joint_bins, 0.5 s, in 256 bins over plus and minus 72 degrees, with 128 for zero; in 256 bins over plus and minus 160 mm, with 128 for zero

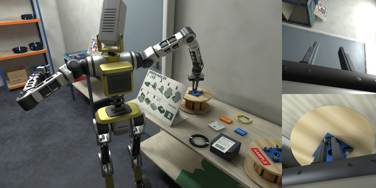R joints 28 127 -95 97 138 -36 142, 60 -634 943, 1 0 -100, -34 -94 0, 13. L joints -52 57 47 120 -26 20 5, 419 394 1129, 91 -41 0, 0 0 100, 50. Torso joints 478. Base. Camera -1119 223 1620, 84 -29 -46, -34 -94 -2

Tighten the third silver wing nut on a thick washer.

127 128 128 128 129 129 133 100 128 128 128 128 128 128 128 116 128 128 128 128
